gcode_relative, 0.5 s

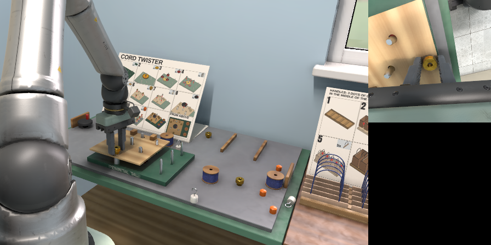R 470 177 82, 0 0 -100, -98 20 0, 29. Base. Camera -250 -387 539, 84 40 -38, 44 -89 5

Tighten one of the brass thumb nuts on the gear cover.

G91 G1 X-0.4 Y-0.1 Z0.4 A0.2 B0.2 C56.6 S29.4
